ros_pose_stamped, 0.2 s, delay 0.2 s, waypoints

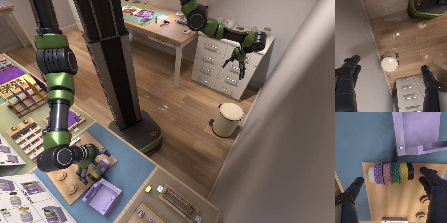R 497 -361 62, 0 0 -100, 37 -93 0, 122, tips 0 -70 145, 12 69 147, -12 69 147. L 443 593 169, 0 0 -100, -100 0 0, 126, tips 0 75 145, 12 -74 147, -12 -74 147. Base. Camera 882 -278 761, -51 40 -76, 59 81 3
right_pose: {position: {x: 0.4973, y: -0.3615, z: 0.0617}, orientation: {x: -0.982, y: -0.188, z: 0.000, w: 0.002}}
right_gripper: {position: 0.1218}
right_thumb: {thumb_x: 0.0000, thumb_y: -0.0700, thumb_z: 0.1453}
right_index: {index_x: 0.0115, index_y: 0.0690, index_z: 0.1466}
right_middle: {middle_x: -0.0115, middle_y: 0.0688, middle_z: 0.1465}
left_pose: {position: {x: 0.4427, y: 0.5934, z: 0.1686}, orientation: {x: 0.707, y: -0.707, z: 0.000, w: 0.001}}
left_gripper: {position: 0.1261}
left_thumb: {thumb_x: 0.0000, thumb_y: 0.0752, thumb_z: 0.1454}
left_index: {index_x: 0.0115, index_y: -0.0741, index_z: 0.1465}
left_middle: {middle_x: -0.0115, middle_y: -0.0741, middle_z: 0.1465}
base: {forward: 0.0000, left: 0.0000, turn_left: 0.000}

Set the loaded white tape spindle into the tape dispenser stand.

right_pose: {position: {x: 0.4966, y: -0.3613, z: 0.0542}, orientation: {x: -0.983, y: -0.184, z: 0.002, w: -0.002}}
right_gripper: {position: 0.1217}
right_thumb: {thumb_x: 0.0000, thumb_y: -0.0705, thumb_z: 0.1451}
right_index: {index_x: 0.0115, index_y: 0.0687, index_z: 0.1462}
right_middle: {middle_x: -0.0115, middle_y: 0.0685, middle_z: 0.1468}
left_pose: {position: {x: 0.4424, y: 0.5936, z: 0.1686}, orientation: {x: 0.707, y: -0.707, z: 0.000, w: 0.001}}
base: {forward: 0.0001, left: 0.0000, turn_left: 0.000}
